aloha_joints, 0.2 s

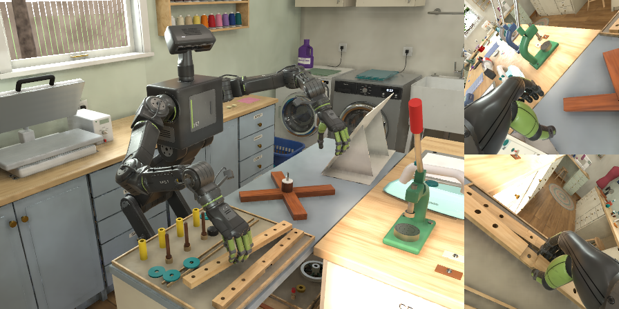R joints 48 53 -22 71 55 -72 0, 587 -489 48, 0 0 -100, 100 -5 0, 25, tips 17 28 124, 21 69 125, 3 67 125, -12 66 122, -28 65 110. L joints 103 31 -96 85 78 -61 39, 601 91 154, 0 0 -100, -94 35 0, 65, tips 15 -7 125, 21 -86 125, 4 -86 126, -12 -87 122, -27 -89 109. Torso joints 404. Base. Camera 1088 -1209 663, -54 76 -36, 82 57 -2
[1.789, 0.546, -1.678, 1.492, 1.364, -1.064, 0.682, 0.67, 0.015, -0.007, 0.125, 0.021, -0.086, 0.125, 0.004, -0.086, 0.126, -0.012, -0.087, 0.122, -0.027, -0.089, 0.109, 0.833, 0.920, -0.387, 1.234, 0.957, -1.249, 0.003, 0.26, 0.017, 0.028, 0.124, 0.021, 0.069, 0.125, 0.003, 0.067, 0.125, -0.012, 0.066, 0.122, -0.028, 0.065, 0.110, 0.404, 0.000, 0.000, 0.000]

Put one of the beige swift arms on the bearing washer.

[1.789, 0.547, -1.678, 1.492, 1.364, -1.064, 0.682, 0.68, 0.015, -0.006, 0.125, 0.021, -0.087, 0.126, 0.004, -0.087, 0.125, -0.012, -0.087, 0.122, -0.028, -0.090, 0.109, 0.879, 0.929, -0.387, 1.276, 0.959, -1.320, 0.029, 0.11, 0.018, 0.068, 0.105, 0.020, 0.046, 0.117, 0.004, 0.053, 0.120, -0.012, 0.060, 0.120, -0.028, 0.065, 0.110, 0.404, 0.000, 0.000, 0.000]
